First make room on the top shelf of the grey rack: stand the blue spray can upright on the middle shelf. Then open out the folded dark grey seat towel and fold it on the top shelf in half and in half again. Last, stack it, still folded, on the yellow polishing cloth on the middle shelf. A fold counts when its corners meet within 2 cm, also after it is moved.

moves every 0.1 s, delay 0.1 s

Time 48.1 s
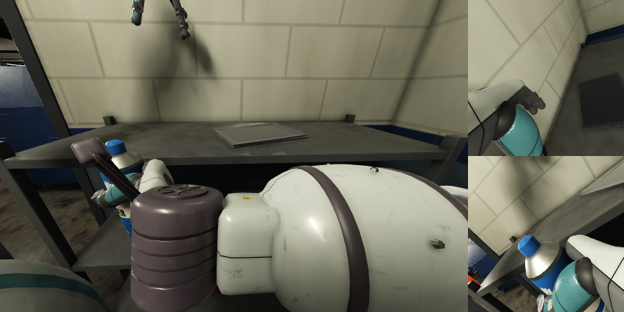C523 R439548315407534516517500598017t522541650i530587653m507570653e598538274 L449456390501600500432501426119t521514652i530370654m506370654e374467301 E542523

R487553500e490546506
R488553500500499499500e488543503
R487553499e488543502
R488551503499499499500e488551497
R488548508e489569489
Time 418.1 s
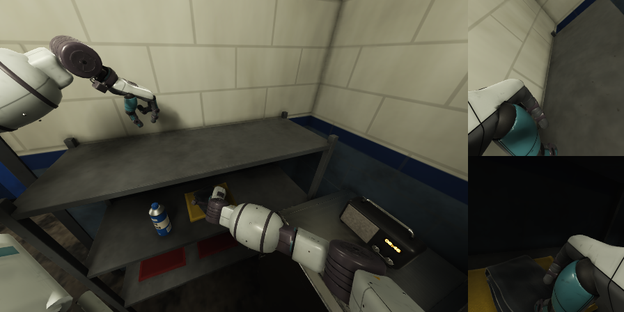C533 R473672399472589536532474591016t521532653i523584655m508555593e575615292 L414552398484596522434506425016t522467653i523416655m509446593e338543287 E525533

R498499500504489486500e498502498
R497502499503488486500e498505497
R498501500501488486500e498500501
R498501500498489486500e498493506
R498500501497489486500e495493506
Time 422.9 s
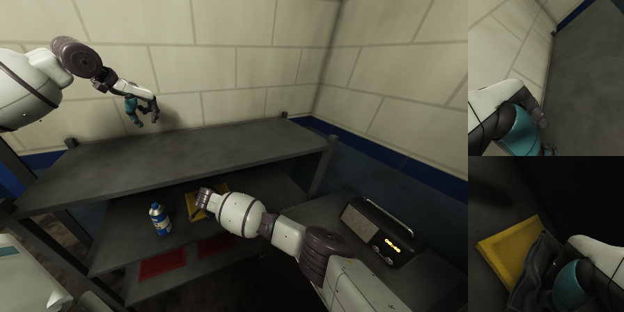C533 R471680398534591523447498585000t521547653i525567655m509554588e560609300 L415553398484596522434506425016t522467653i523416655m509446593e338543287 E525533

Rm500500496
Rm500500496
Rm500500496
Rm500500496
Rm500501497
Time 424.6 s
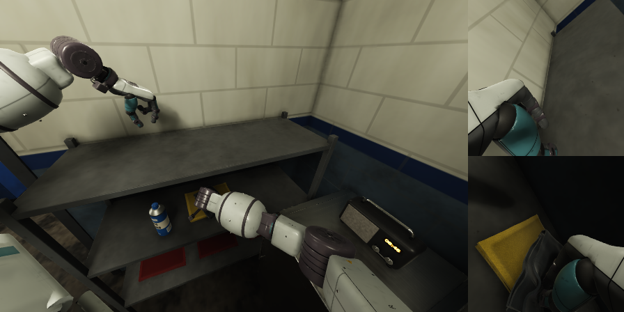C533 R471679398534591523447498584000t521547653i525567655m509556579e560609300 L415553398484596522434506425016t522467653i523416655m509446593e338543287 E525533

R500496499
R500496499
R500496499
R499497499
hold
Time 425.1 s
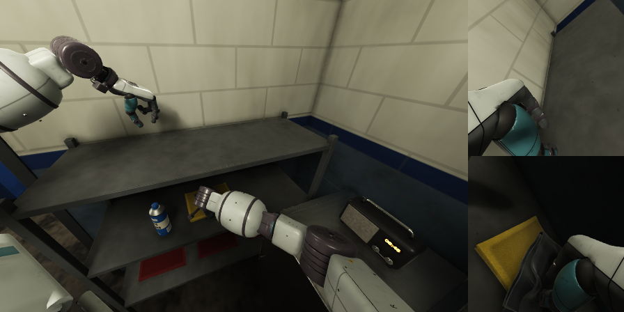C533 R471677398534591523447498585000t521547653i525567655m509556579e561609300 L415553398484596522434506425016t522467653i523416655m509446593e338543287 E525533

hold
hold
R499500500
R498500499
R497500498
R497500497
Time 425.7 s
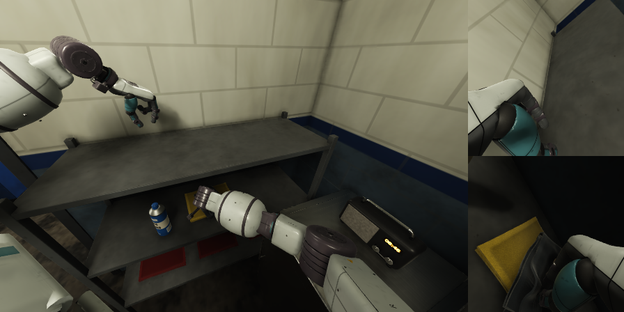C533 R470677397534591523447498585000t521547653i525567655m509556579e561608300 L415553398484596522434506425016t522467653i523416655m509446593e338543287 E525533

R498500497
R498500498
hold
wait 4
R500500499t503524491i505474489m500500501
R500501499t501509496i502491495m500499506
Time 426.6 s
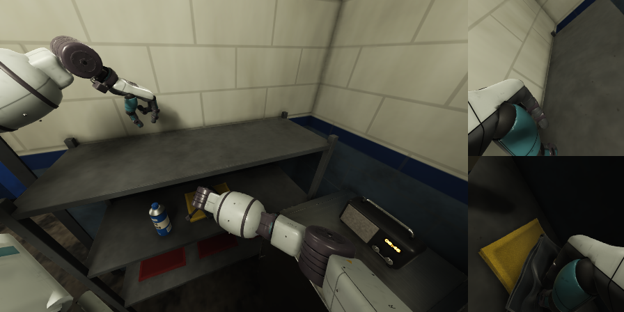C533 R469677396534591523447498584000t521547653i525567655m509556579e560609300 L415553398484596522434506425016t522467653i523416655m509446593e338543287 E525533

Rt500492499i498513500m500499511
Rt500485500i498519500m500501509
Rt500482501i498517499m500500507
Rt500490501i499508499m500500503
Ri500501500
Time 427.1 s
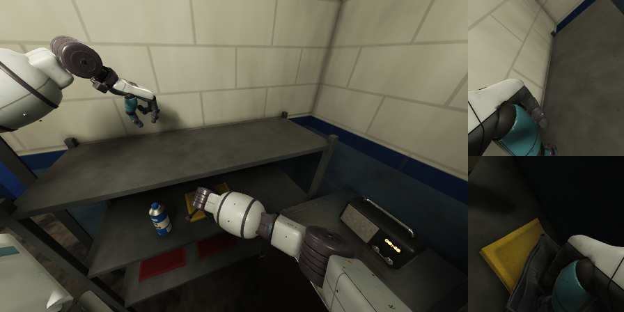C533 R469677396534591523447498584015t521534653i523584655m509556590e560609300 L415553398484596522434506425016t522467653i523416655m509446593e338543287 E525533

Rt500501500m500500502
hold
R500500499i500499500
hold
R500501499
R500501499
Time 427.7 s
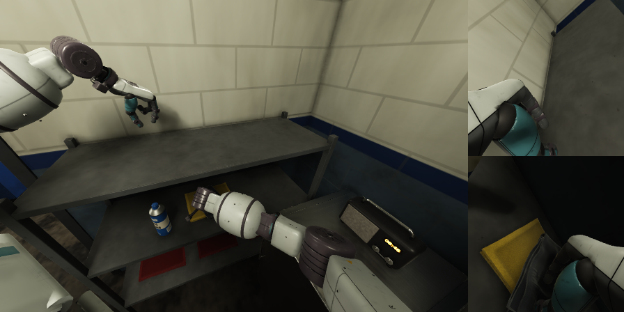C533 R469677396534591523447498584017t521532653i523585655m509555593e560609300 L415553398484596522434506425016t522467653i523416655m509446593e338543287 E525533

R500501499
R500501499
hold
R500501499
hold
hold
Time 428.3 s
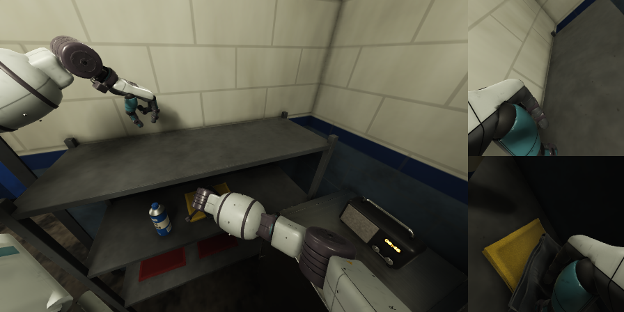C533 R469678395534591523447498584017t521532653i523585655m509555593e560610299 L415553398484596522434506425016t522467653i523416655m509446593e338543287 E525533

hold
R500497499
R500494499
R500493499
R500493499
hold
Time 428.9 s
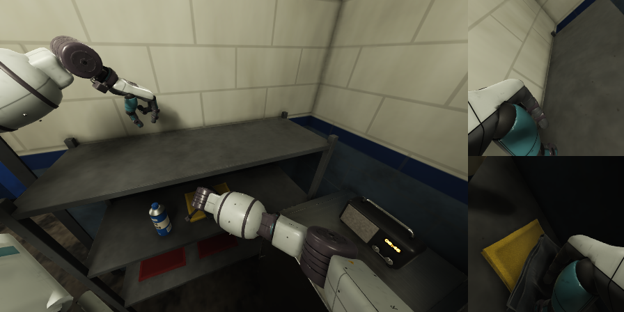C533 R469676395534591523447498584017t521532653i523585655m509555593e561609300 L415553398484596522434506425016t522467653i523416655m509446593e338543287 E525533

hold
R500500500
hold
R500500501i500499500
R496500506500497502500t500503500i500496500m500499499e499496503
R491500512500495504500t500501500i500499500m499499500e496494504
R486499520499492506500e493494505
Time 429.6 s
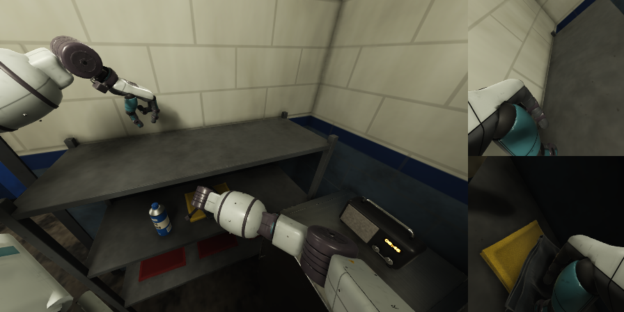C533 R468675396532592523445498584016t521532653i523583655m509555593e561608300 L415553398484596522434506425016t522467653i523416655m509446593e338543287 E525533

R483500523498491508500t500499500e490495505
R484501522499492508500e489495504
R487502518500493506500
R491505513
R492509509
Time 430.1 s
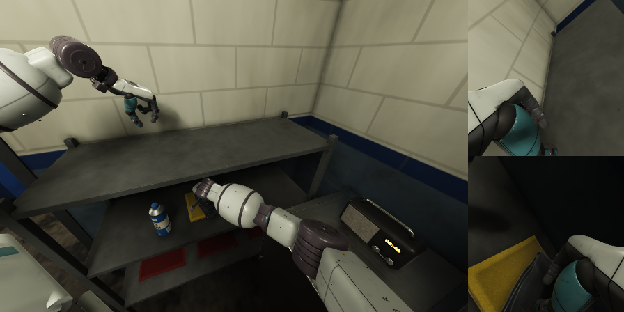C533 R460675406519595525435493576015t521533653i523583655m508554593e555605303 L414552398484596522434506425016t522467653i523416655m509446593e338543287 E525533

R495509505
R498509502
R500506500
hold
hold
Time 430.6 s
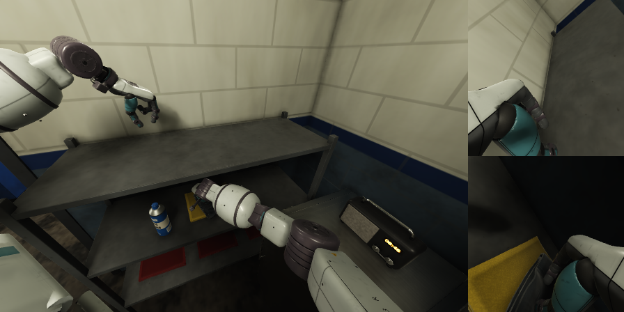C533 R458679409518595525434492575015t521533653i523583655m508554593e551606303 L415553398484596522434506425016t522467653i523416655m509446593e338543287 E525533

Ri499501500
Rt500499501
Ri499502500
R500501501t500503500i500497500
Rt500506500i500495500
hold
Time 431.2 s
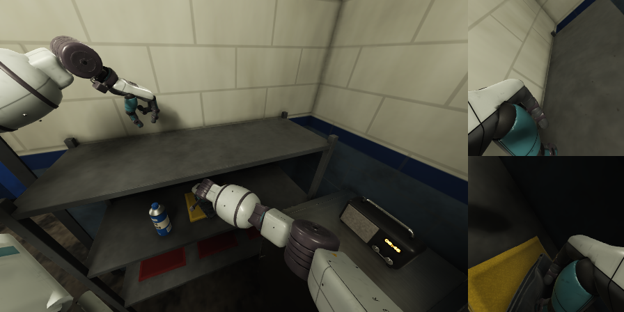C533 R458679409518595526434492575014t521533653i523582655m508554593e551606303 L414553398484596522434506425016t522467653i523416655m509446593e338543287 E525533

Rt500505500i500495500
R500501500t501506500i501495500
Ri501494500
Rt500506500i501494500
Rt500506500i501494500
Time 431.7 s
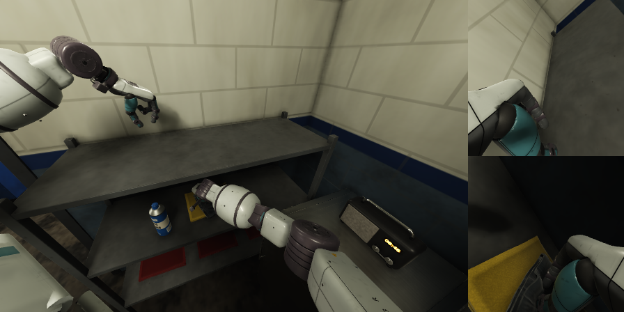C533 R458680409518595526434492575004t521540654i524575655m508554593e551606303 L415553398484596522434506425016t522467653i523416655m509446593e338543287 E525533

Rt500507499i501493499
Rt500507499i500493499
Rt500507499i500494500
Ri500495500
Rt500506500i501493499
